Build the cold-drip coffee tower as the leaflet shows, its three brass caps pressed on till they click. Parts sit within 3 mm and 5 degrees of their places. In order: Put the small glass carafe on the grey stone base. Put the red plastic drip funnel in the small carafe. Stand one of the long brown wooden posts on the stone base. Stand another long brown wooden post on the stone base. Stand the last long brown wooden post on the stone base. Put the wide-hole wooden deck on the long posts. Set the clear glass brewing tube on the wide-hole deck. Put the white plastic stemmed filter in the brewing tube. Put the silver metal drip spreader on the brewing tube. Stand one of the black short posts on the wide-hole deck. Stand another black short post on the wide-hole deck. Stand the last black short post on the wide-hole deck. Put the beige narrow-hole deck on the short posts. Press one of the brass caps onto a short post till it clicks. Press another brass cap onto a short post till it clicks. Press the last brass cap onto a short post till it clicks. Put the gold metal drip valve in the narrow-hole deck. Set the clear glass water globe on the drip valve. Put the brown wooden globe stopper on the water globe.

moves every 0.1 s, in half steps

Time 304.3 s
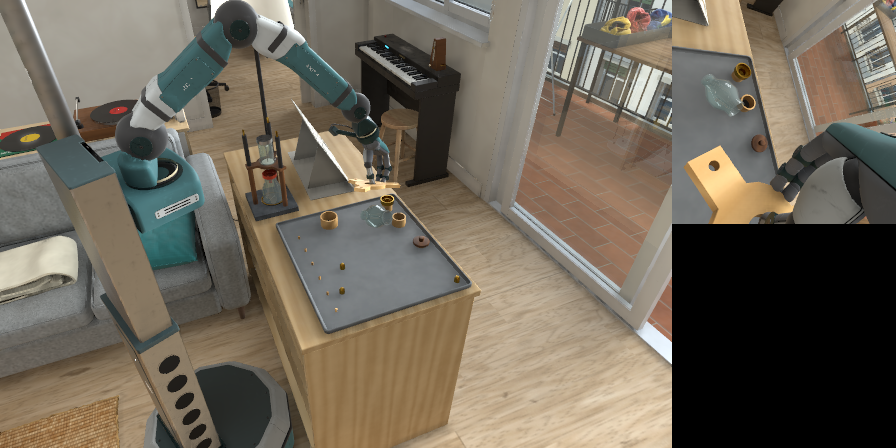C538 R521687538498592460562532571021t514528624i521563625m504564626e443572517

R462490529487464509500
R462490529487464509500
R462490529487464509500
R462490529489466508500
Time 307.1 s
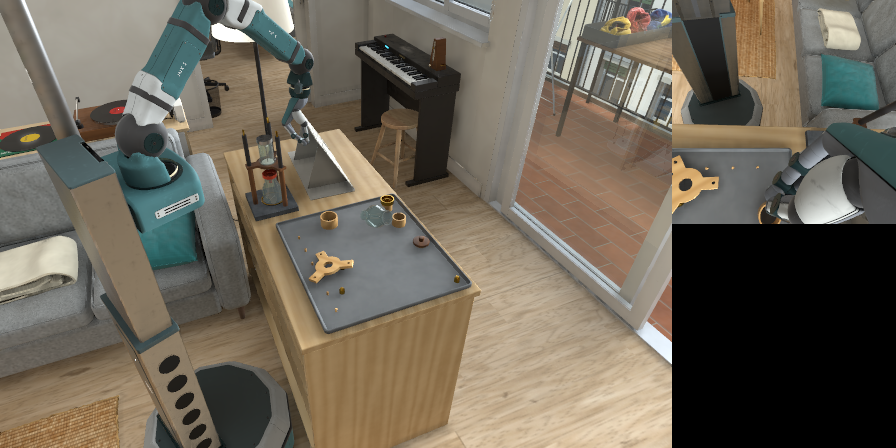C538 R468677582547583470417553517000t515544623i521551625m505549624e421566542

R464492532495466511500
R466492531495466511500
R467494533495466511500
R468496535495466511500
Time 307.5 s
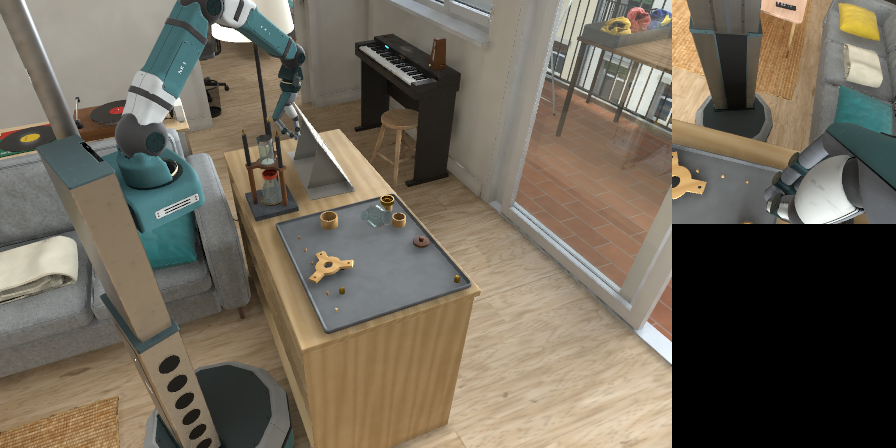C538 R461675589547586479412547494000t515544623i522551625m505549624e418567546

R467498533494466512500
R466498531495466513500
R466496531495466513500
R466494531496466512500
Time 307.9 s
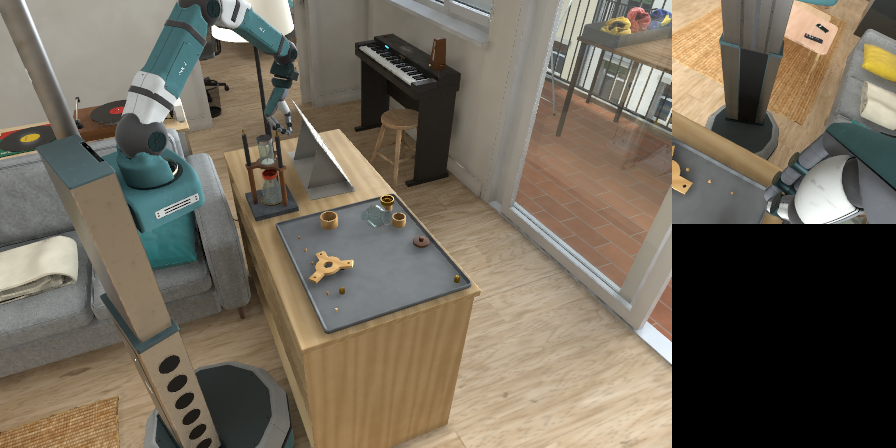C538 R453675596543589487412538471000t515544623i522551625m505549624e415570551

R465492534496468512500
R465492534496468512500
R467494533495468513500
R467494533495470513500
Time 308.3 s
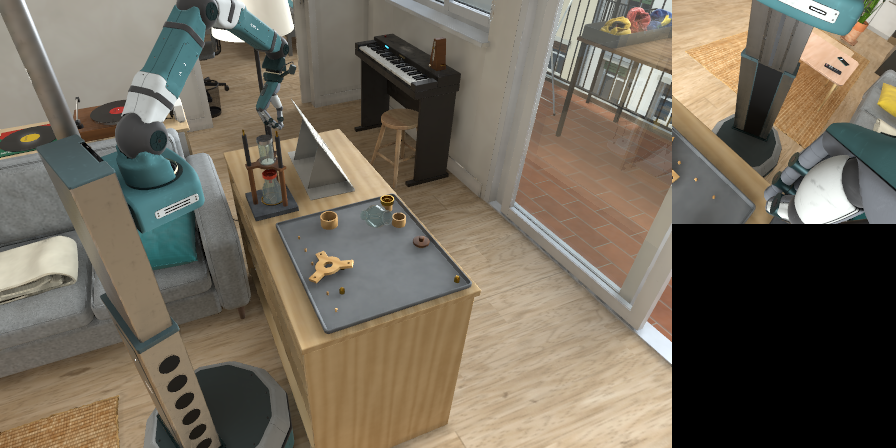C538 R446673603537592493419529450000t515544623i522551625m505549624e412572556

R472496529495474511500
R476498524497478509500
R484498519499482508500
R488498514499488506500
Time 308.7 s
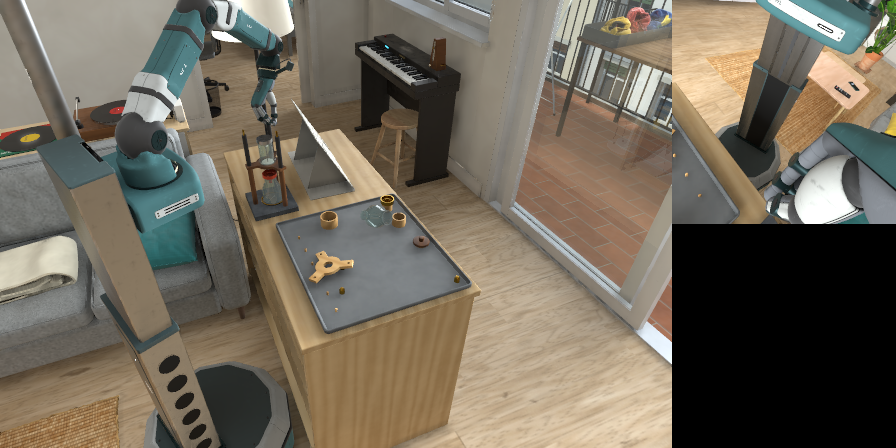C538 R441673609532595497426523437000t515544623i522551625m505549624e410576560

R493498507500494503500
hold
hold
R502500499
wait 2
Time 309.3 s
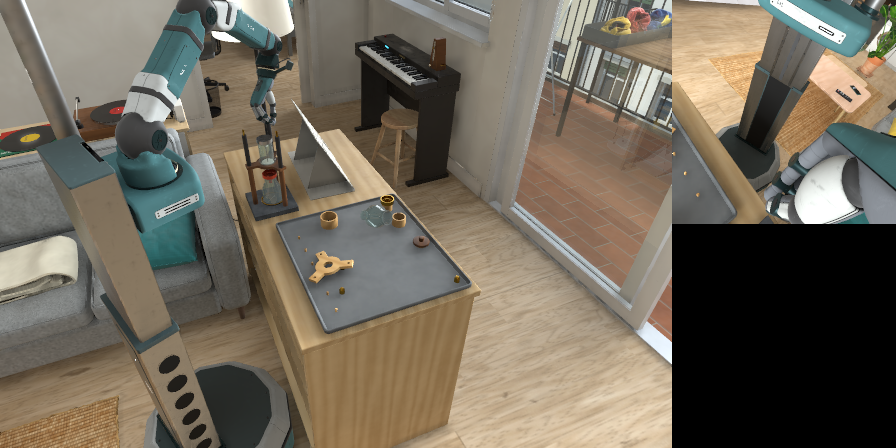C538 R440673609532595497426522436000t515544623i522551625m505549624e410576560

R505502497502504499500
R507504493502508496500
R511506488503512493500
R513508481504516492500
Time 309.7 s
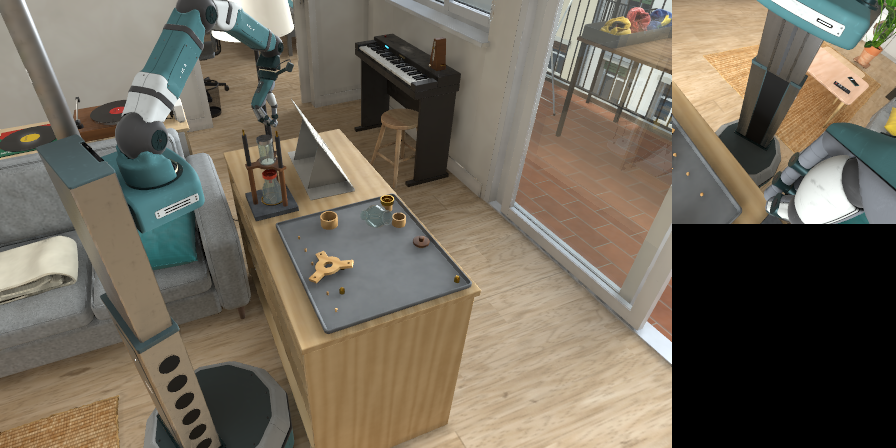C538 R442674607535594496423526441000t515544623i522551625m505549624e410575559

R517510476506522488500
R521512471506526488500t502512495i498491496m500496498
R522514468508528487500t502514495i498490496
R520516466508530487500t502514494
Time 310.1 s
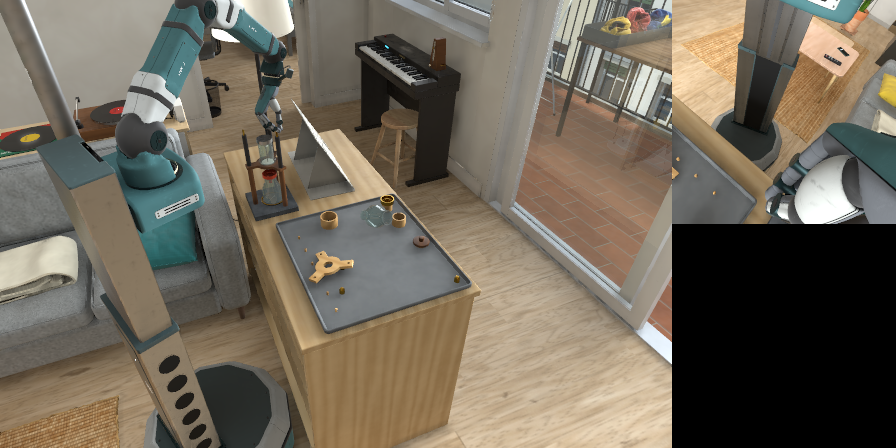C538 R446676601542591494417536458000t514544623i520551625m504549624e411571555

R520516466508530487500t502510496i500493497m500499499
R522516468508532487500t501500499i500500499m500505500
R524516468510532486500t501493501i501507500m500508501
R525516470508532487500t500492501m500508501
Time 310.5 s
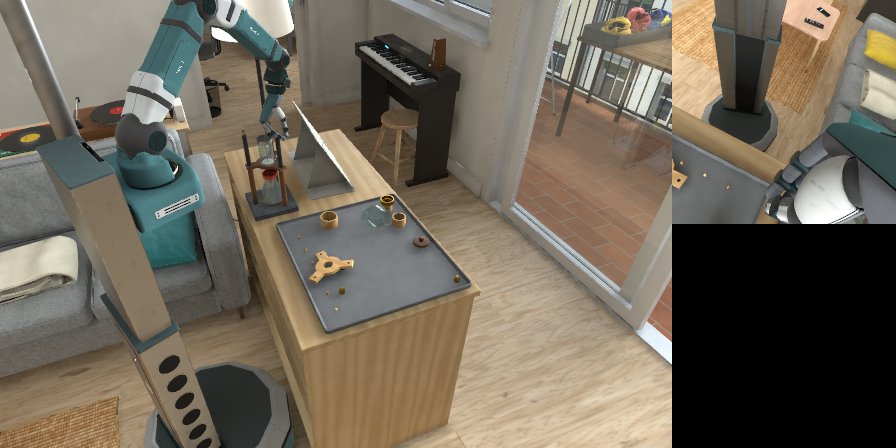C538 R451680594549587489414546480000t515541624i521555625m504554625e413568551

R523516470509532489500t500492501i500506500m500507501
R523514470509532489500t500494500i500505500m500505500
R522514468509532489500t500496500
R524514468509532489500t500496500i500503500m500503500
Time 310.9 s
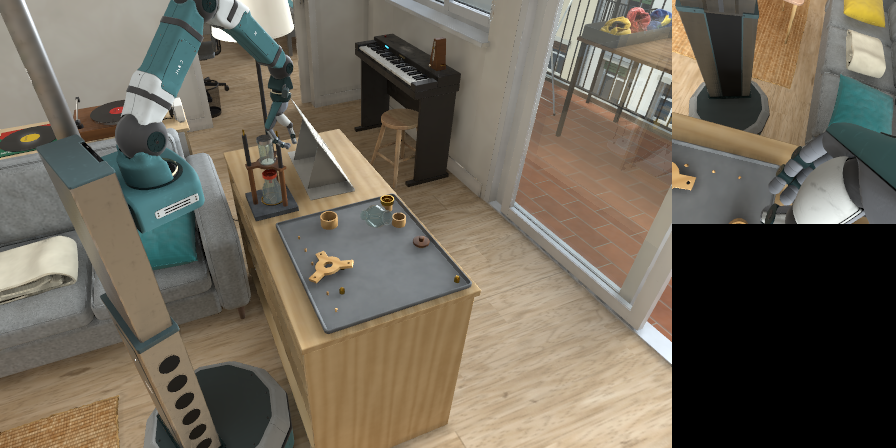C538 R456683588552583482416554503012t515533624i521561625m504560625e415565546

R525514470509534489500
R524516471509534489500t500497500i500503500m500503500
R523516470510534490500
R523516470510532490500t500497500i500503500m500504500
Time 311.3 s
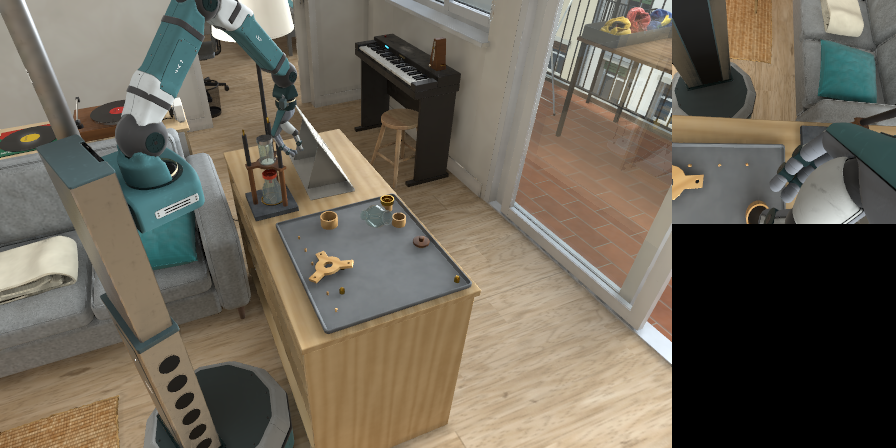C538 R461686581553581475424559527018t515530624i521564625m504563625e417564543

R523516470510534490500
R521518471510534490500t501496500i500503500m500503500
R521520471510534490500m500502500
R521520471511534492500t500496500i500504500m500503500
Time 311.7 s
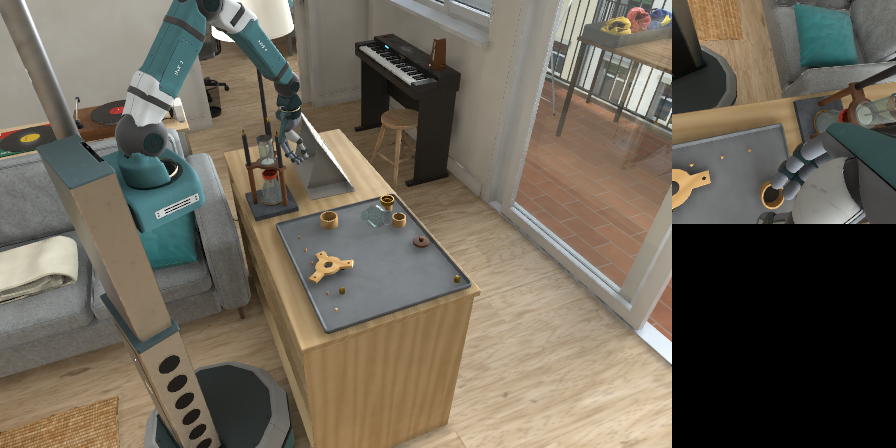C538 R466690575551579468437561549025t515527624i521567625m504567625e419563539

R521520471511534492500
R521522471511534492500t500497500i500503500m500503500
R518524473511532492500
R518524473513532491500t500497500i500503500m500503500
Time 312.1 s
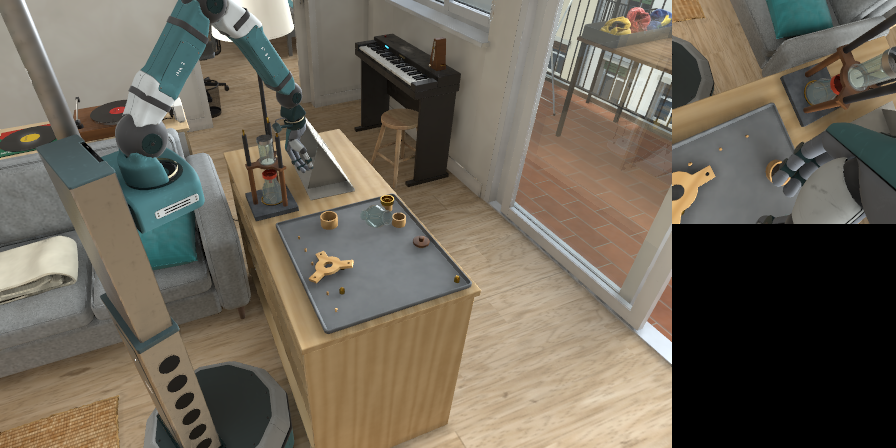C538 R470695569548579462455559567031t515524624i521570625m504570625e422563537

R517526476513534491500
R517528476514534492500t500497500i500503500m500503500
R517530476514534492500
R517532476514534492500t500497500i500502500m500502500
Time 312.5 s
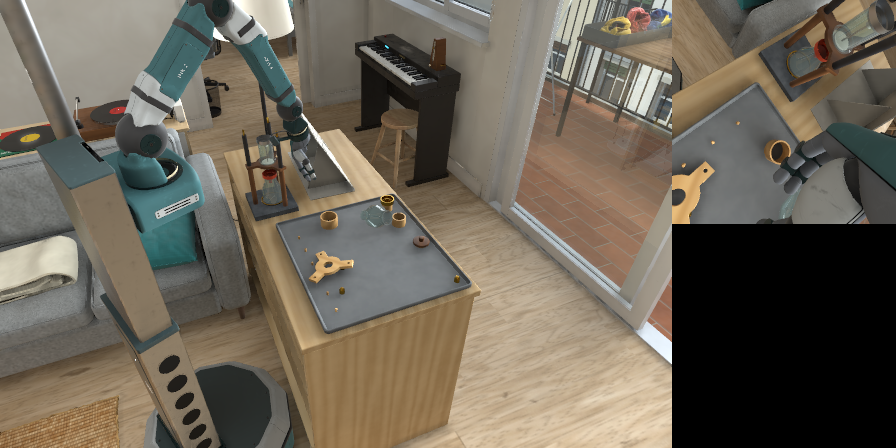C538 R473701564542581459477554581037t515521624i521573625m504573625e426565535

R516534477516532491500
R514534475516532491500m500501500
R513534476516532491500
R514536478517534493500
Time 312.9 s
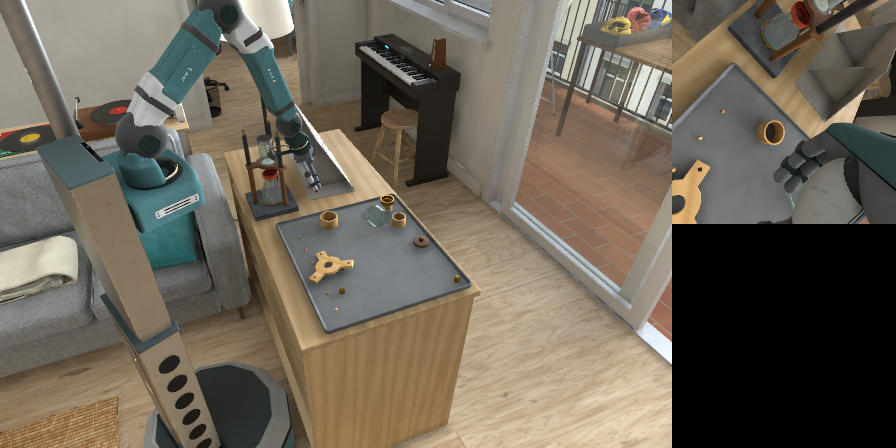C538 R476708559537583459500544590040t515519624i521574625m504574625e431568535

R512538479519532492500
R512540479519532492500
R511542478519532492500
R511542478520532493500
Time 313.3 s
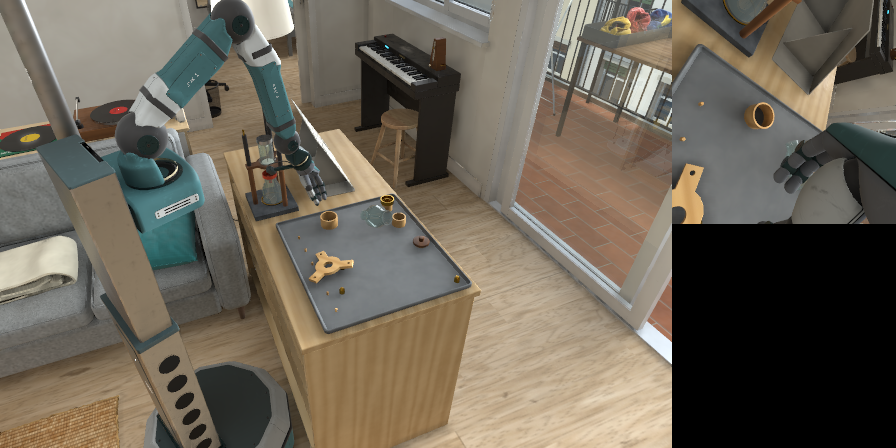C538 R478716555532587462523532592040t515519624i521574625m504574625e437574535

R511540478520530493500
R511540478520530493500
R511540478521530492500
R512542479521530492500
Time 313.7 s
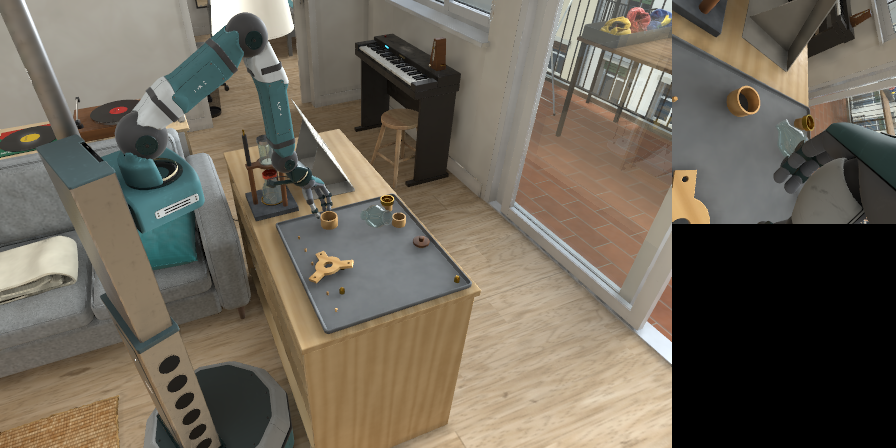C538 R480725550528591468545517588040t515519624i521574625m504574625e444582534

R511542478521530492500
R510542479521530492500
R508542477523528491500
R508546477524528493500
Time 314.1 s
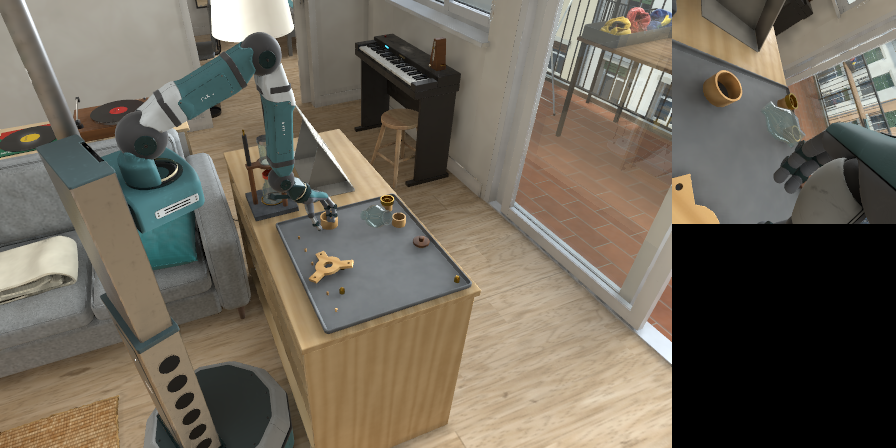C538 R482734546527594478563500578040t515519624i521574625m504574625e451593533

R512558475523528494500
R516570477521526492500
R516578481515518494500
R512578486509512496500
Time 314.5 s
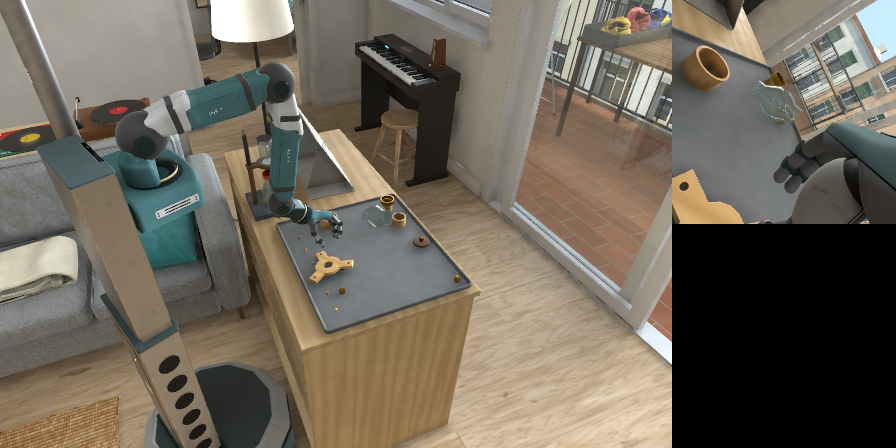C538 R485749542528595486574488566040t515519624i521574625m504574625e458611531

R511566492
R510554493500502500500
R508540497500502500500
R506528498
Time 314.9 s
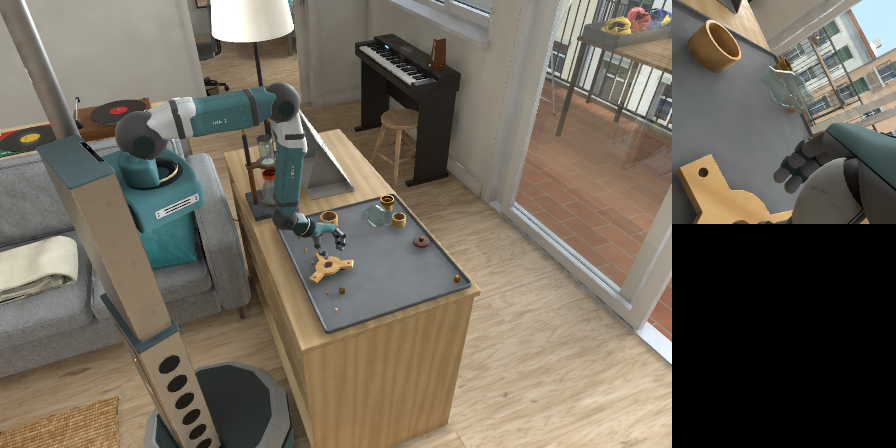C538 R487759541528595486576487564040t515519624i521574625m504574625e460623530

R502514499
hold
hold
R500500500
R500502500
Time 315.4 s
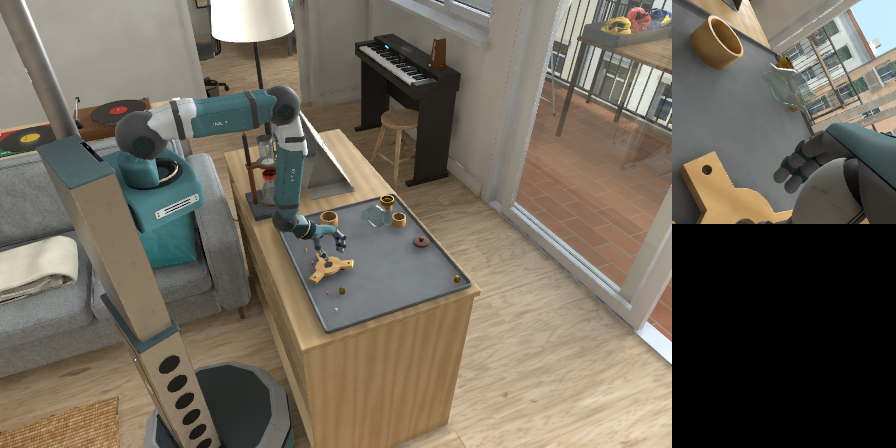C538 R488760541528595486576487564040t515519624i521574625m504574625e460625530

R503508500
R504514499
R506518498
R506518498
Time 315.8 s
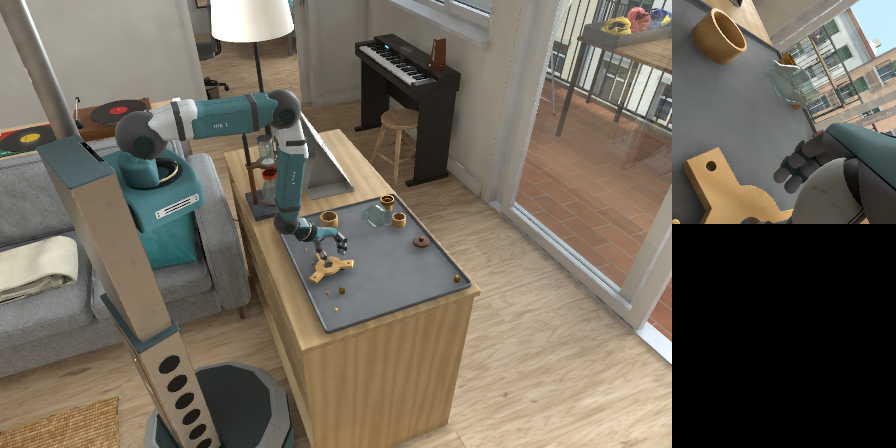C538 R488763541528595486576487564040t515519624i521574625m504574625e460627530

R503520498500502500500
R503518498
R503518498
R504516499
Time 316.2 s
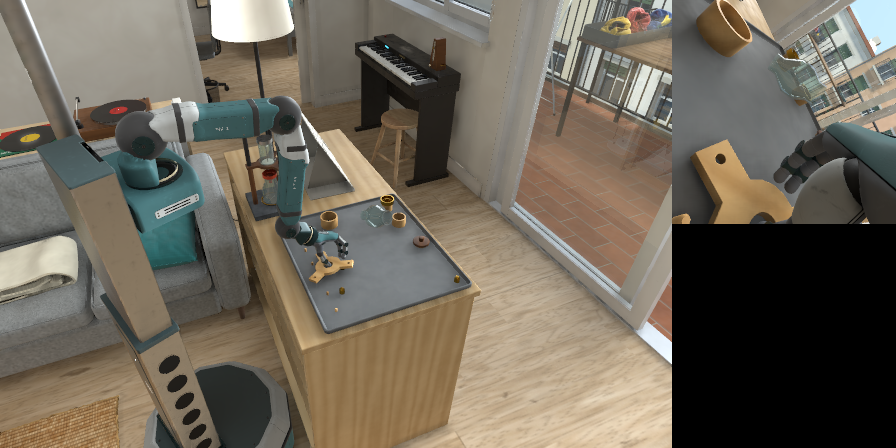C538 R489767541528595486576487563040t515519624i521574625m504574625e460631529

hold
hold
hold
Rt500505500i500496500m500495500
hold
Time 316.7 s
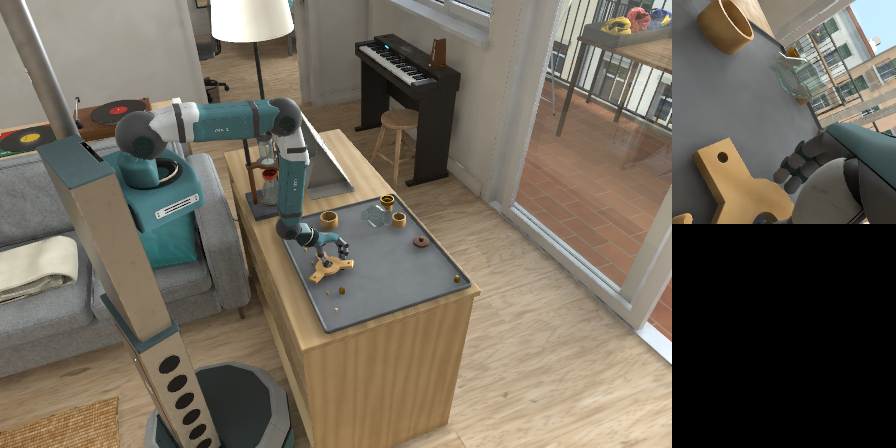C538 R489768541528595486576487563036t515521624i521572625m504572625e460632529

Ri500496500m500495500
Rt500504500i500496500m500495500
Ri500496500m500495500
Rt500503500i500496500m500495500
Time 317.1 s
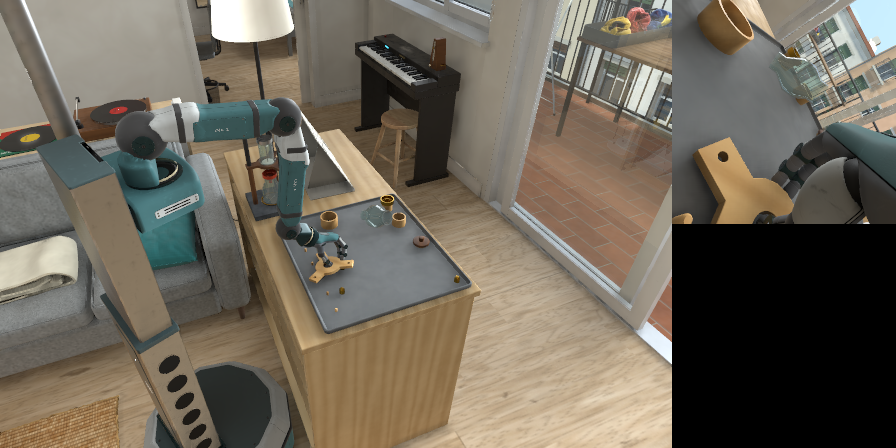C538 R489768541528595486576487563026t515525624i521567625m504566625e460632529

Rt500503500i500496500m500495500
Rt500501500i500496500m500495500
Rt500499500i500496500m500500499
Ri500498500m500501499
Rt501510498i500496499m500497499
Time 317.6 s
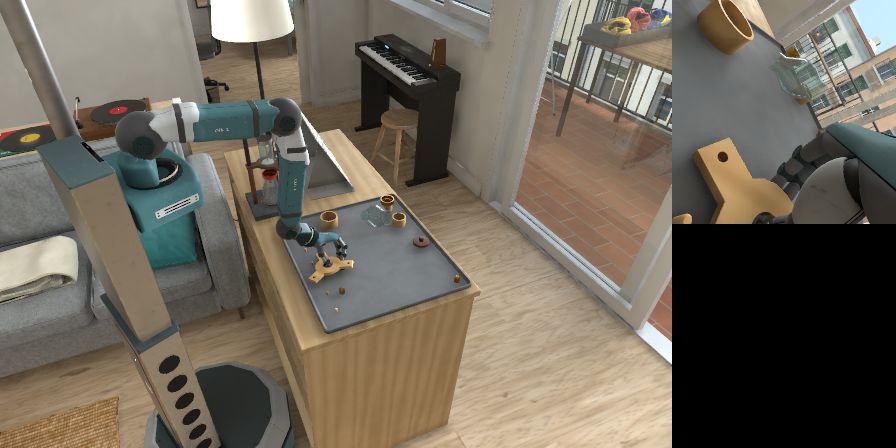C538 R489768541528595486576487563025t515524624i521564625m504564625e460632529

Rt502519495i499491497m500493498
Rt502525492i499487495m500491497
R500496500t502523493i499487495m500491497
R500488500i500486495
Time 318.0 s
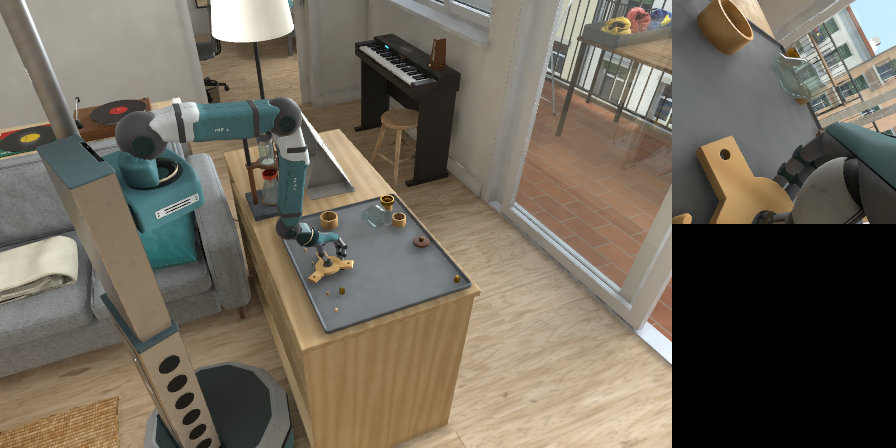C538 R489767541528595486576487563020t515527624i521563625m504562625e460632529

R500480500
R499478498t502523493
R500478500
R500480500
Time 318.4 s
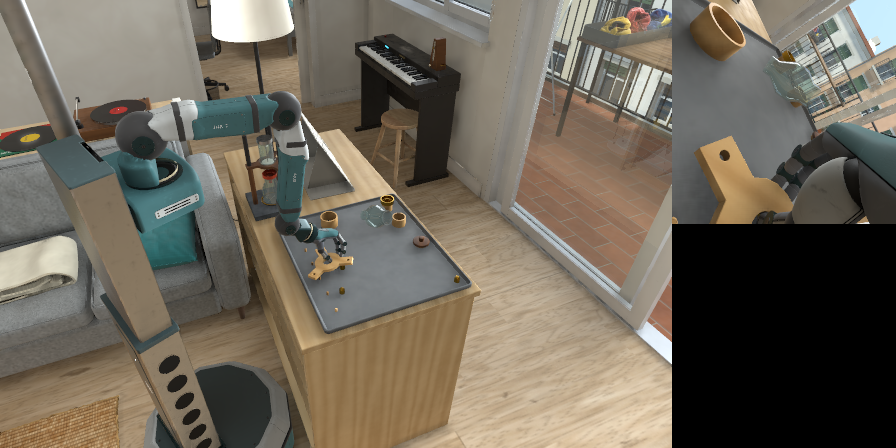C538 R489763541528595486576487563020t515527624i522563625m504562625e460628529

R502486499
hold
R500498500
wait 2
R500488500502504503500
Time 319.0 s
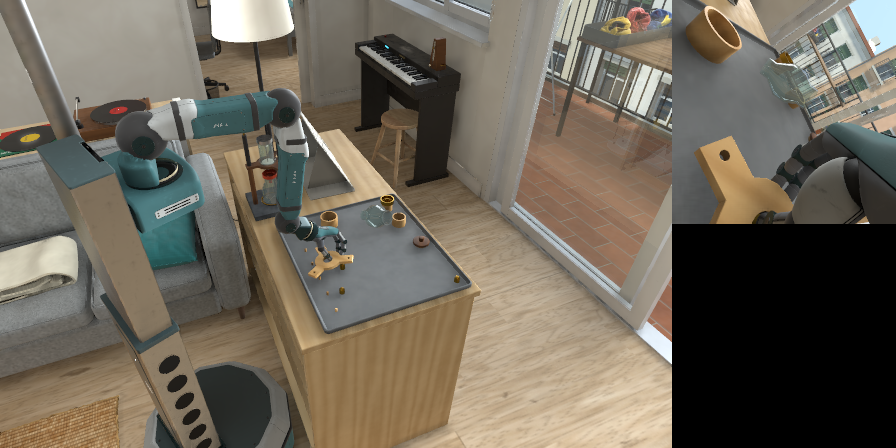C538 R489762541528595486576487563020t515527624i522563625m504562625e460626529

R503474500503508508500
R505458504506512513500
R506452505509514516500
R507456507510518518500
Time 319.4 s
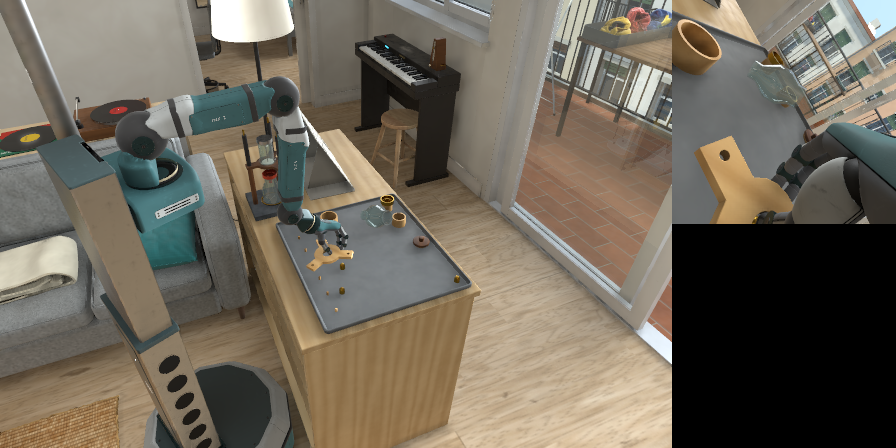C538 R490754541519597488582491557020t515527624i522563625m504562625e460617529

R508466504513522518500
R508474504514524517500
R508480504514524517500
R507484507514524517500t501523493i498487496m501491496
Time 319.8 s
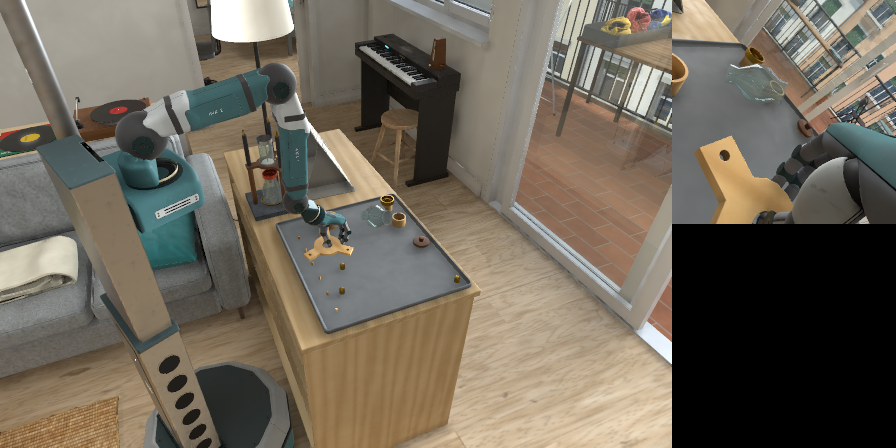C538 R491749543506600496590496542020t515527624i522563625m504562625e459609528

R510484508513524515500
R509486506513524515500
R509488506513524515500
R506488505513526515500
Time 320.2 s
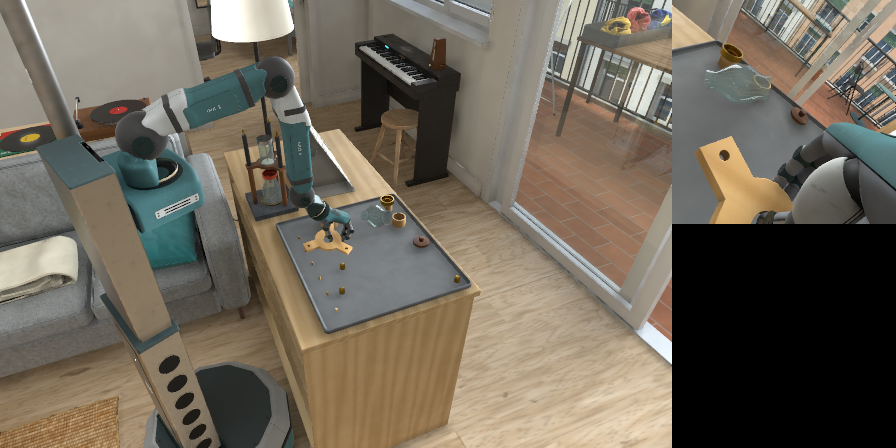C538 R492746545495600506597503526020t515527624i520563625m504562625e458605527

R506488505513526515500
R506488505511526516500
R506490505510524515500
R508490504509524516500
